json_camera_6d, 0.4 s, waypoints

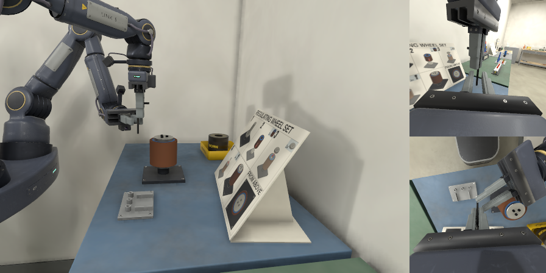R -191 -68 737, -5 97 23, -12 -23 96, 4. L -211 -47 757, 60 20 -77, -80 10 -60, 18. Base. Camera 363, 4 -97 -23
{"right": {"position": [-0.191, -0.068, 0.737], "rotation": [-0.991, -0.016, -0.130, -0.123, -0.232, 0.965], "gripper": 0.004}, "left": {"position": [-0.211, -0.047, 0.757], "rotation": [0.042, -0.973, -0.226, -0.796, 0.104, -0.596], "gripper": 0.018}, "base": [0.000, 0.000, 0.000]}

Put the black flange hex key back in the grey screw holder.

{"right": {"position": [-0.191, -0.068, 0.737], "rotation": [-0.993, -0.018, -0.120, -0.113, -0.231, 0.967], "gripper": 0.000}, "left": {"position": [-0.204, -0.044, 0.748], "rotation": [0.043, -0.973, -0.227, -0.796, 0.104, -0.597], "gripper": 0.018}, "base": [0.000, -0.001, 0.000]}
